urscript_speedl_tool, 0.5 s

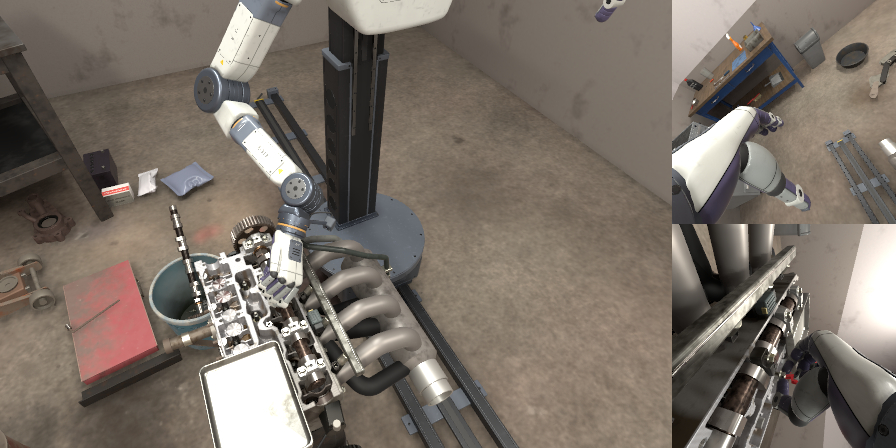R -150 726 468, -67 68 -30, 41 0 -91, 1, tips 17 34 106, 18 57 108, 7 44 71, -10 40 63, -21 40 57. L 364 216 507, 0 100 0, -44 0 90, 96, tips 15 12 123, 21 -106 124, 4 -106 125, -13 -107 122, -28 -104 102. Base. Camera 1474, -1 74 68, 100 1 0

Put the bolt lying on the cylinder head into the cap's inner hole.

speedl(in_tool([0.000, 0.000, 0.000, 0.00, 0.00, 0.00]), a=5) # right
rq_move(237) # right
set_thumb([0.000, -0.010, 0.002]) # right
set_index([-0.002, 0.014, 0.000]) # right
set_middle([0.000, 0.000, 0.000]) # right
set_ring([0.000, 0.000, 0.000]) # right
set_little([0.000, 0.000, 0.000]) # right
speedl(in_tool([0.000, 0.000, 0.000, 0.00, 0.00, 0.00]), a=5) # left
rq_move(0) # left
set_thumb([0.000, 0.000, 0.000]) # left
set_index([0.000, 0.000, 0.000]) # left
set_middle([0.000, 0.000, 0.000]) # left
set_ring([0.000, 0.000, 0.000]) # left
set_little([0.000, 0.000, 0.000]) # left
set_base([0.000, 0.000, 0.000])
